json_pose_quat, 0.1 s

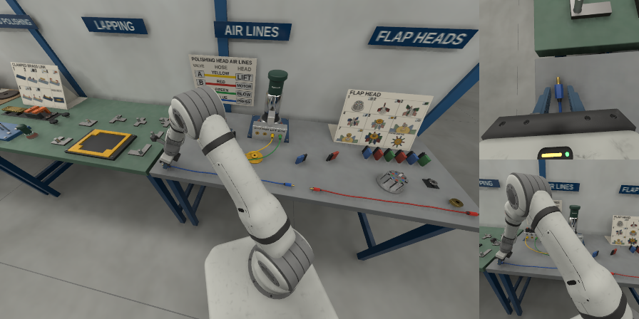R 625 360 24, 20 44 -88, 91 -42 -1, 32. Base. Head -15 48. Camera 0 130 665, 65 -17 -74, -25 -97 0
{"arm": {"position": [0.625, 0.360, 0.024], "rotation": [0.136, -0.816, -0.522, -0.207], "gripper": 0.032}, "base": [0.000, 0.000, 0.000], "head": [-0.257, 0.837]}

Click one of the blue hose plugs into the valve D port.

{"arm": {"position": [0.625, 0.361, 0.018]}}
